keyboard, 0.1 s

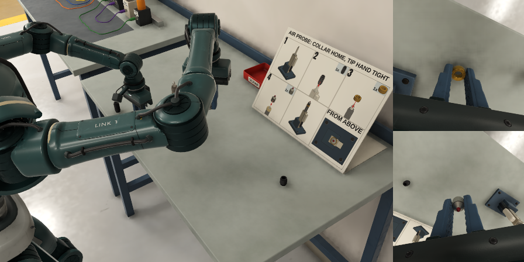R -10 592 853, 0 100 0, -97 0 24, 18. L -251 824 1122, 0 100 0, -66 0 75, 21. Base. Camera 850, -4 62 78, 100 7 0

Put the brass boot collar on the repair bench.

R> x18 L> x21
